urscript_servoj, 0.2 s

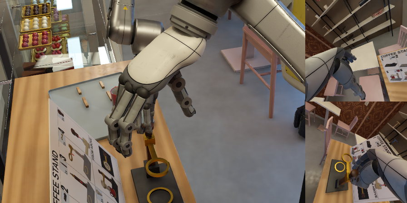R joints 101 87 -117 126 -104 24 -155, 474 -245 196, 0 0 -100, 77 64 0, 23, tips 15 31 134, 25 69 135, 6 69 135, -11 44 67. L joints 88 44 -43 105 66 -109 69, 663 93 506, 0 0 -100, -100 0 0, 104, tips 9 10 133, 25 -112 135, 7 -113 135, -11 -113 131. Torso joints 833. Base. Camera 921 519 899, -42 -69 -58, -83 56 -7
servoj([1.7547, 1.5191, -2.0492, 2.1937, -1.8121, 0.4223, -2.7010]) # right
rq_move(200) # right
set_thumb([0.015, 0.031, 0.134]) # right
set_index([0.025, 0.069, 0.135]) # right
set_middle([0.006, 0.069, 0.135]) # right
set_ring([-0.011, 0.044, 0.067]) # right
servoj([1.5381, 0.7596, -0.7554, 1.8411, 1.1495, -1.8964, 1.2058]) # left
rq_move(0) # left
set_thumb([0.009, 0.010, 0.133]) # left
set_index([0.025, -0.112, 0.135]) # left
set_middle([0.007, -0.113, 0.135]) # left
set_ring([-0.011, -0.113, 0.131]) # left
set_torso([0.833])
set_base([0.000, 0.000, 0.0000])

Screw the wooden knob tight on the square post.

servoj([1.7548, 1.5189, -2.0490, 2.1938, -1.8128, 0.4225, -2.6998]) # right
rq_move(189) # right
set_thumb([0.015, 0.028, 0.134]) # right
set_index([0.025, 0.072, 0.135]) # right
set_middle([0.007, 0.072, 0.135]) # right
set_ring([-0.011, 0.043, 0.070]) # right
